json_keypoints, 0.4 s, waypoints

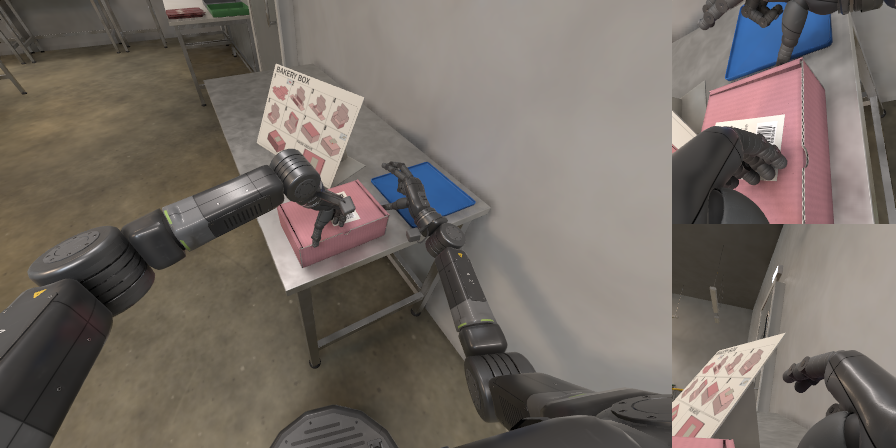R 629 -275 911, 78 49 -39, 54 -22 81, 96, tips 14 -12 123, 24 106 124, 6 106 125, -10 41 65, -21 39 59. L 508 -92 902, -10 11 -99, -67 72 15, 82, tips 15 2 124, 21 -96 125, 4 -93 125, -12 -96 122, -28 -96 107. Base. Head -12 46. Camera 83 -18 1402, 66 -14 -74, -21 -98 1
{"right": {"points": [535.1, -334.0, 957.2, 597.5, -262.5, 863.7, 660.0, -287.7, 958.1], "thumb": [14.4, -12.0, 122.9], "index": [23.6, 106.3, 123.8], "middle": [6.4, 106.1, 125.1], "ring": [-9.8, 40.6, 65.5], "little": [-21.3, 39.2, 59.3]}, "left": {"points": [520.7, -105.4, 1020.8, 474.1, -55.2, 909.9, 542.8, -128.7, 894.5], "thumb": [14.9, 2.3, 124.3], "index": [21.2, -95.6, 125.2], "middle": [4.4, -93.3, 125.3], "ring": [-12.4, -96.2, 121.8], "little": [-27.5, -95.8, 106.7]}, "base": [0.0, 0.0, 0.000], "head": [-0.210, 0.804]}

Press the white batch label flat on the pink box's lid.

{"right": {"points": [535.7, -334.2, 957.1, 597.8, -262.6, 863.3, 660.7, -287.8, 957.5], "thumb": [16.0, -12.2, 122.9], "index": [23.5, 106.3, 123.8], "middle": [6.3, 105.9, 124.8], "ring": [-9.8, 40.6, 64.9], "little": [-21.1, 39.2, 59.0]}, "left": {"points": [521.9, -108.3, 1015.9, 471.9, -54.5, 906.6, 544.2, -133.5, 888.5], "thumb": [14.8, 2.8, 124.1], "index": [20.9, -95.9, 125.2], "middle": [5.3, -105.7, 125.6], "little": [-28.0, -97.0, 105.7]}, "base": [0.1, -0.7, 0.000]}
